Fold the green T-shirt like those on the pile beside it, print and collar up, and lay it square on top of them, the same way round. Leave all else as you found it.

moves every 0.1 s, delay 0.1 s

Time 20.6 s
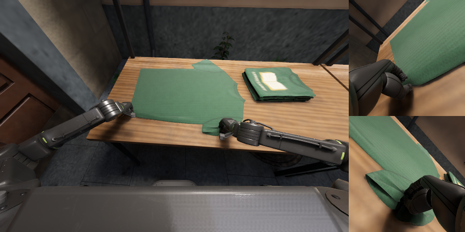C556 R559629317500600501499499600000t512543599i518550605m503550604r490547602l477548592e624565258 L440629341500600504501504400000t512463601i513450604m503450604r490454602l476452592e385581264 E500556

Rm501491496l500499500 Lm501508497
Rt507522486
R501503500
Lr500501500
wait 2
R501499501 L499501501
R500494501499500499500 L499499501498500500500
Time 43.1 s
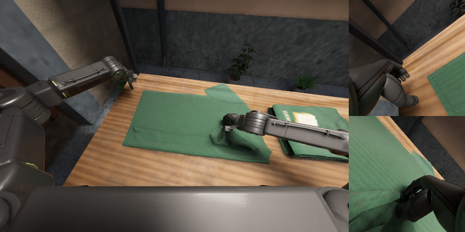C556 R565627321500600495501505600036t513516604i518564605m504565605r490563602l477565592e625557260 L440610380500600504501504400044t512489605i518432605m503432605r490432602l476430592e398557293 E500556

R499500500m500499500
Rt500499500i500499500r500498500l500498500
Rt500506499i500497500m500498500r500494500l500495500
R500499500t500501500i499500500m499500500r500498500l500498500
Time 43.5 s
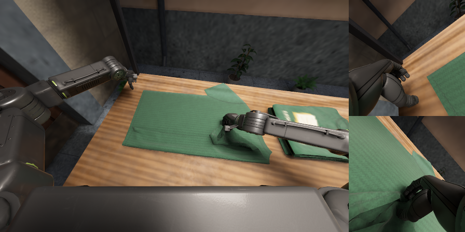C556 R565627321500600495501505600034t513517604i518562605m504563605r490562602l477564592e625557260 L440610380500600504501504400044t512489605i518432605m503432605r490432602l476430592e398557293 E500556

R500499500t500508499i500496500m500498500r500496500l500497500
Rt500499500i500499500r500501500l500501500
Rt500502500i500498500m500499500r500497500l500497500
Rt501511498i500494499m500496500r500497500l500497500
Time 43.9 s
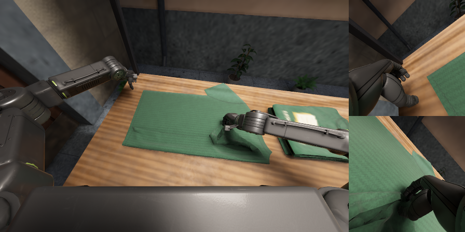C556 R565627322500600495501505600027t513521604i518559605m503562605r490559602l477561592e625557260 L440610380500600504501504400044t512489605i518432605m503432605r490432602l476430592e398557293 E500556

Rt500500501i500498500r500499500l500499500
R500500500t500504500i500497500m500498500r500497500l500497500
Rt501511497i500493499m500496499r500496500l500496500
Rt501514496i500492498m500496499l500495500
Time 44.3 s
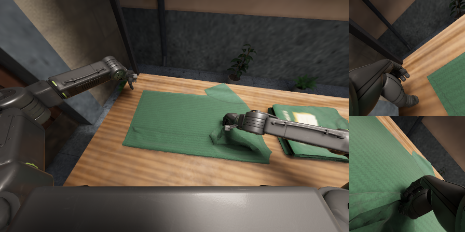C556 R565627322500600495501505600020t513525604i518556605m503559605r490556602l477558592e625557260 L440610380500600504501504400044t512489605i518432605m503432605r490432602l476430592e398557293 E500556

Rt500508498i500495499r500496500
Rt500501500r500497500l500497500
R499499500t499496502r500497500l500497500
Rt500501500i500498500m500498500
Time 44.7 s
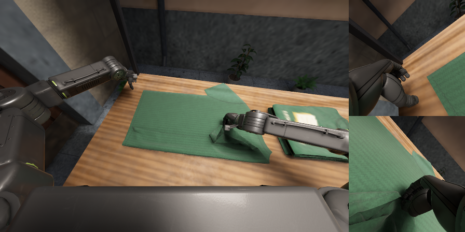C556 R565627322500600495501505600006t514534602i518550604m503555604r490551602l476553592e625557260 L440610380500600504501504400044t512489605i518432605m503432605r490432602l476430592e398557293 E500556

Rr500498500
R500499500t500502499l500498500
Rt500506498i500496499m500497500r500498500
R500500500t501507497i500495498m500497499
Rt501510496i499494498m500496499
R500500500t502517492i499489496m500494498r500499500l501499500
hold
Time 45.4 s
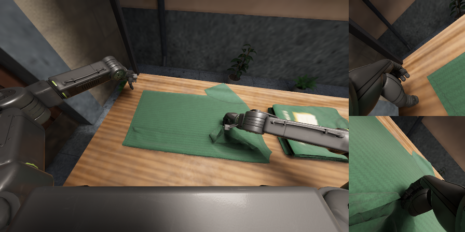C556 R565627322500600495501505600001t513536601i518548604m503551604r490548602l476550592e625558261 L440610380500600504501504400044t512489605i518432605m503432605r490432602l476430592e398557293 E500556

R500499500t504524487i499485494m500493498r500499500l500499500
Rt504525486i499483493m501493498r500498500l500498500
R500499500t504525484i500482492m501493497
R500500500t505526484i501480492m501492497r500498500l500497500
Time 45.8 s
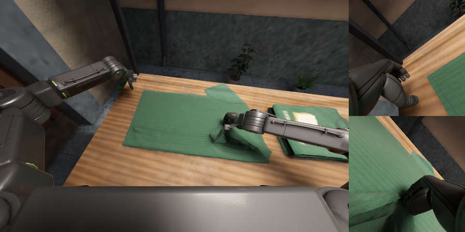C556 R565627323500600495501505600000t512538601i515549604m503549604r490547602l477549592e625558261 L440610380500600504501504400044t512489605i518432605m503432605r490432602l476430592e398557293 E500556

Rr500498500
R500500500
Rt505525484i497481491m500491496r500498500l500498500
Rm500490496
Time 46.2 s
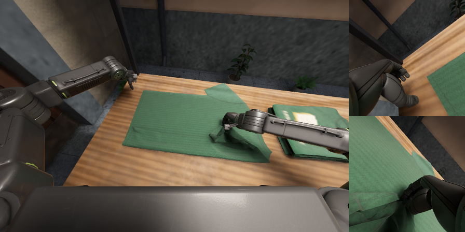C556 R565627323500600495501505600000t512541600i520546605m504549604r490545603l477546592e625558261 L440610380500600504501504400044t512489605i518432605m503432605r490432602l476430592e398557293 E500556

Rr500498500
hold
Rt506523485i496483491m501489495
Rl500499500
hold
Ri497482491
hold
R500499500500502500500
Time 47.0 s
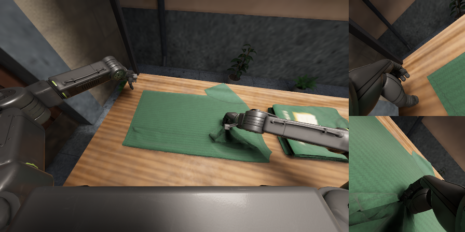C556 R565627323500600495501505600000t511542600i519545605m502549605r490543603l476544592e625558261 L440610380500600504501504400044t512489605i518432605m503432605r490432602l476430592e398557293 E500556

R502499501501504499500t507524485
R505498503501507499500
R508498504502509499500r500499500
R510497505502511500500
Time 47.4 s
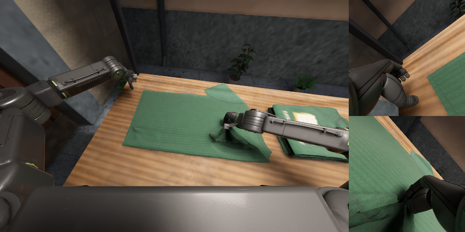C556 R566627323500600495504505600000t510543600i517546605m502549605r490543603l476544592e625558261 L440610380500600504501504400044t512489605i518432605m503432605r490432602l476430592e398557293 E500556

R512497506502513500500i499481490
R512497506503514499500t507524484m502488495
R512497506503514499500
R511498506503513499500
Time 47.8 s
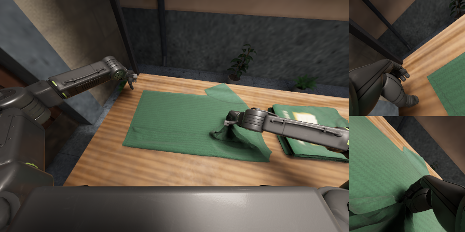C556 R569627326500600497517503599000t510543600i518546605m502549605r490542603l476544592e625558261 L440610380500600504501504400044t512489605i518432605m503432605r490432602l476430592e398557293 E500556

R510498505502511499500l500499500
R507498504502508499500t506522486i499482491m502489495l500500499
R505498503502505499500t504510495i499490496m501493497r500504500l500503500
R503498503502503499500t502492502i500501499m501499499r500509500l500508500
